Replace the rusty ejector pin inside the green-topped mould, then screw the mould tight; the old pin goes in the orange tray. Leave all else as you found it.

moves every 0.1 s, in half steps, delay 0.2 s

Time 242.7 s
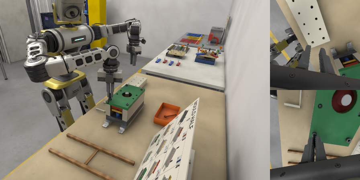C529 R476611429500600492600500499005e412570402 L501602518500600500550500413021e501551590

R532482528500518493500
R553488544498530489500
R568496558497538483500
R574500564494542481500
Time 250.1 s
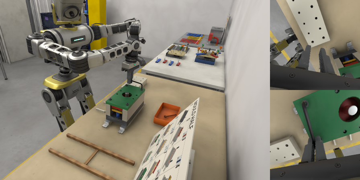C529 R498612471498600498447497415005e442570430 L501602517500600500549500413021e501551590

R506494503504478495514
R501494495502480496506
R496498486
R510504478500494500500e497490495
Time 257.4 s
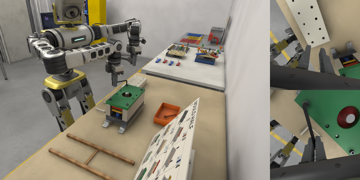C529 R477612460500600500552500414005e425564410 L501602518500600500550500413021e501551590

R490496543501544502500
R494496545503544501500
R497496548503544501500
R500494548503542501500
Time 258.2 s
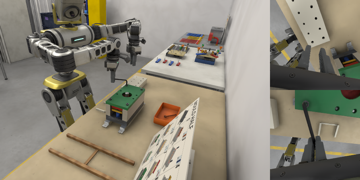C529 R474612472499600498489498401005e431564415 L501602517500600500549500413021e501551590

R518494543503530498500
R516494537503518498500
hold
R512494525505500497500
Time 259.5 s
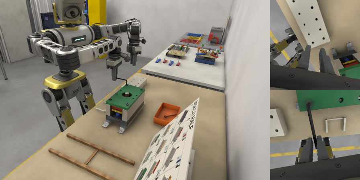C529 R476612477500600500469500405011e434564418 L501602518500600500550500413021e501551590

R569500479
R556498482
R537498488
R519498494
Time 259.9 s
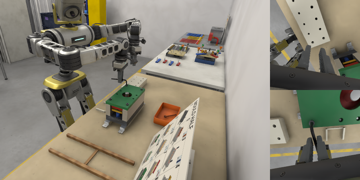C529 R487613472500600500472500404011e436564421 L501602518500600500550500413021e501551590

R510498497500500500489
hold
hold
hold
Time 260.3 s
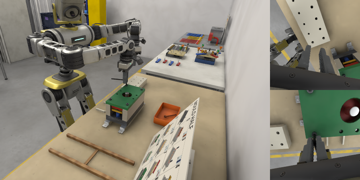C529 R492612471499600500472500404005e438564423 L501602518500600500550500413021e501551590

L501500502
R503496501504500507500
R504490500505500513500
R504482500503502510500
R502476496499498503500
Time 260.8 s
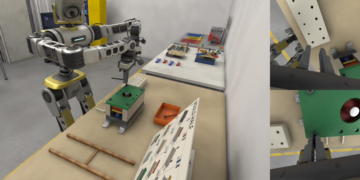C529 R492612471495600502472500404005e439564424 L501602518500600500550500413021e501551590

R499478478497486502500
R496482454492470502500
R497490426487454501500
R496496405482440501500
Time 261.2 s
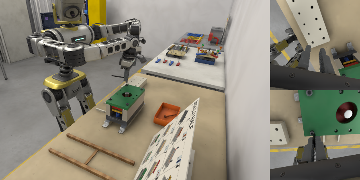C529 R492607467492600500479498402005e440562425 L501602518500600500550500413021e501551590

R498500395481434499500
R499500394482434497500
R500500396481432495500
R501500398483432494500
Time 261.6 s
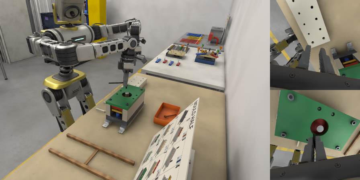C529 R492607447496599485522486404005e434559419 L501602518500600500550500413021e501551590

R502500407484438493500
R503500420488446491500
R502498443492462493500
R502500467495476496500
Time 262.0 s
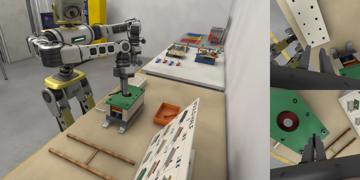C529 R493607426511596474562473427005e424558409 L501602518500600500550500413021e501551590

R501500486
R501500495
R502500499500500500500
R500500500
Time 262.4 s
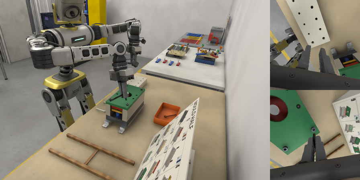C529 R493607420518595474572469438005e417558405 L501602518500600500550500413021e501551590

hold
hold
R507510500497512502500
R513518499495522503500
R512518500495518503500
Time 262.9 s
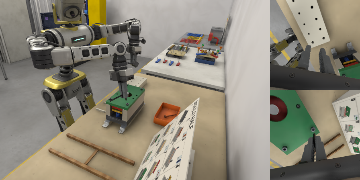C529 R493607419518595473571469437005e417558405 L501602518500600500550500413021e501551590

R503512501
R498510501500500500500
R498508504
R499506503504500502500
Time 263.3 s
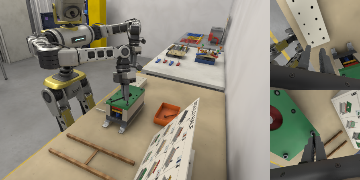C529 R495610420513594469565468431005e422559408 L501602518500600500550500413021e501551590

R499504503507500508500
R500502500514500513500
R500504500521500520500
R502504499525494523500
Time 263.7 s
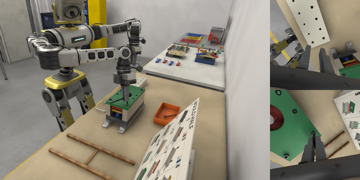C529 R495611420510596473566473430005e422560408 L501602518500600500550500413021e501551590

R501504497523490524500
R501504497522502522500
R502504499520516519500
R500504500509504508500
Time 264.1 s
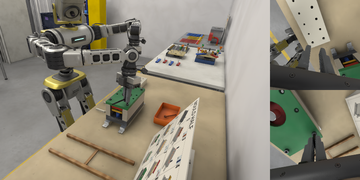C529 R496612419494599489571497430005e427561411 L501602518500600500550500413021e501551590

R500502500499486498500
R500502500493494495500
R498502501493512495500
hold
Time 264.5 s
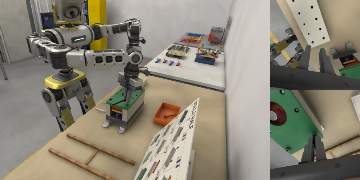C529 R496612419490599494571503430005e430561414 L501602518500600500549500413021e501551590

R500502500499504498500
hold
hold
R500502500500500500514
R500502500500500500506
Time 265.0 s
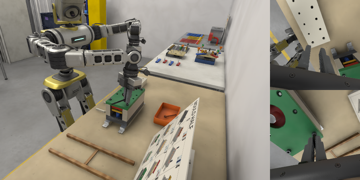C529 R496612419492599492566499425005e429561413 L501602518500600500550500413021e501551590

hold
hold
R491498492502498499500
R476498479504494495500
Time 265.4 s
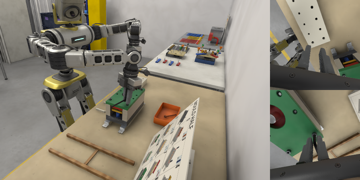C529 R496612419492599492566499425011e429561413 L501602518500600500550500413021e501551590

R461498465508494493500
R450502453508498491500
R451504454508500491500
R461504465508500493500
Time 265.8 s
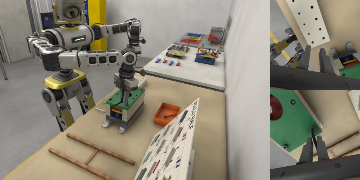C529 R491612415495600495569500427011e422562408 L501602518500600500550500413021e501551590

R474504483508506493500
R482504501512518489500
R483500514507530492489e471500486
R483492523498540504500e495486499
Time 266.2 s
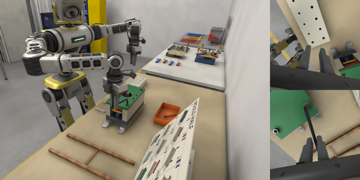C529 R483613407501600500567500426011e410563401 L501602518500600500550500413021e501551590

R486490531495542512500
R487494533498544508500
R489494536499544503500
R492496539500544500500
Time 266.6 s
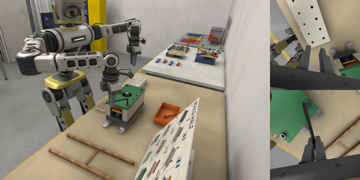C529 R479612411501600501546500411005e407562400 L501602518500600500550500413021e501551590

R494496542501544502500
R497494543501542502500
R503494545503542501500
R506494547503544501500
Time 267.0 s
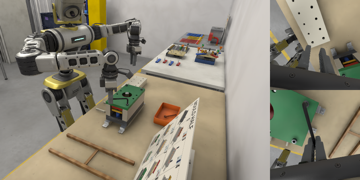C529 R477612417501600499514499401005e407562400 L501602518500600500550500413021e501551590

R509494548503544501500
R514494548502542499500
R519494549502542499500
R523494549503544498500
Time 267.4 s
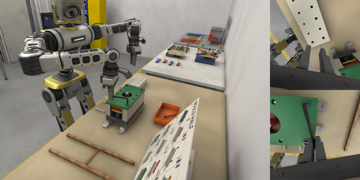C529 R477612424500600499482499402005e410562401 L501602517500600500549500413021e501551590

R526494545503538498500
R525494539503530498500
R523494533503518498500
R519494526503508498500
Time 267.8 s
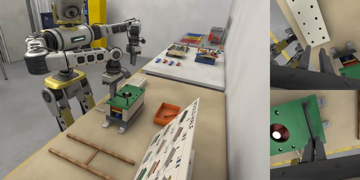C529 R479612429499600498453498412005e414562403 L501602517500600500549500413021e501551590

hold
L504502502
hold
R514494517502494496500
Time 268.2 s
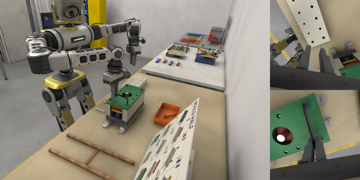C529 R480612431498600498445498416005e415562404 L501602517500600500550500413021e501551590

R509494508502484496500
R503494501502482496515
R499494494502486496506
R495500484495494503500
R499506487483494510500
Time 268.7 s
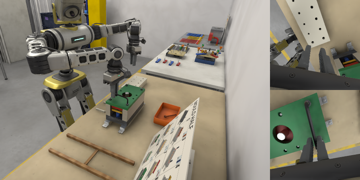C529 R480612431500600500451500413020e415562403 L501602518500600500550500413021e501551590

R503506489468496516500 L499500498
R504500491459498521500e555472535 L500500500
R506496490454500524500e565458548 L501500502
R507494492452500525500e566448559
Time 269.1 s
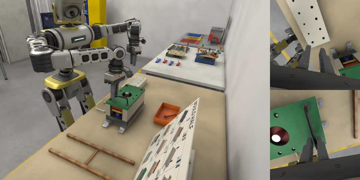C529 R480613428494599487455486412011e418561405 L501602518500600500550500413021e501551590

R507494492452500525500e567452568
R507492492452500525500e561458574
R507492492454500524500e559470579
R508490493456500523500e555486579
